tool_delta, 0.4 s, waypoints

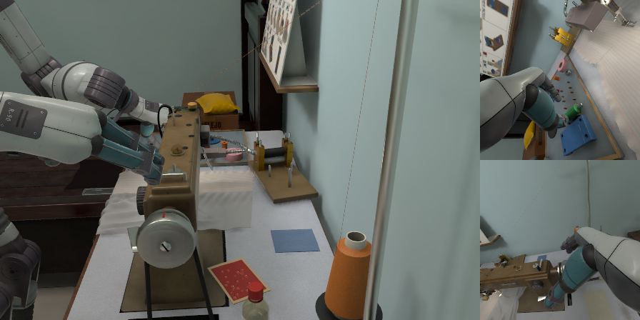R -185 241 537, 14 71 69, 98 0 -20, 119, tips 21 -14 152, 30 130 154, 6 130 155. L -220 491 1218, 3 86 50, -99 10 -11, 23, tips 21 -28 154, 22 -88 155, 8 -54 93. Base. Camera 547, -1 41 91, 100 2 0

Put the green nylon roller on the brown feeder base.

R500500500t500500500i500500500m500500500 L507507516500500500499t500499500i500500500m501500499 B500500500
